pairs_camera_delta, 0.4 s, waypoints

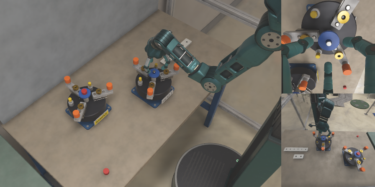R 66 -132 1391, -2 60 80, 33 76 -56, 65, tips 0 -41 153, 36 20 152, -36 21 152. Camera 1221, 1 -60 -80

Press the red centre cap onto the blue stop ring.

position x=+0 y=-4 z=-4 rotation rx=+0.0 ry=+0.4 rz=-0.3 grip=-3 thumb thumb_x=+0 thumb_y=+3 thumb_z=+0 index index_x=-2 index_y=-1 index_z=+0 middle middle_x=+2 middle_y=-1 middle_z=+0
